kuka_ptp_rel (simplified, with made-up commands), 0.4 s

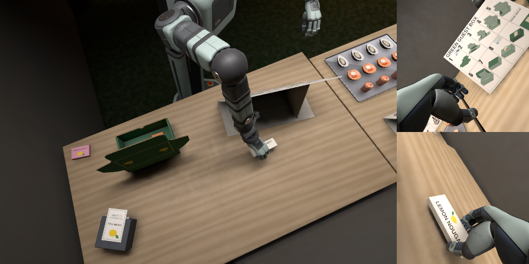R joints 114 16 0 104 -2 28 -8, 522 -273 816, 1 6 -100, 99 -15 0, 35, tips 13 14 104, 17 64 105, 3 59 105, -10 56 102. L joints 129 97 49 132 39 -3 -100, 402 258 974, 18 -18 -97, -68 69 -26, 31, tips 12 -18 104, 18 -61 105, 3 -61 105, -11 -61 102. Torso joints 758. Base. Camera 516 -605 1732, -26 25 -93, 80 60 -6

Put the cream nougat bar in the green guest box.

R: PTP_REL {A1 3.49, A2 2.50, A3 -3.27, A4 1.82, A5 -2.93, A6 -1.62, A7 -3.38}
R: GRIP(20.7)
R: SET_thumb({thumb_x -1.7, thumb_y -0.3, thumb_z 0.1})
L: PTP_REL {A1 -0.03, A2 -0.07, A3 -0.06, A4 -0.15, A5 -0.08, A6 -0.08, A7 -0.05}
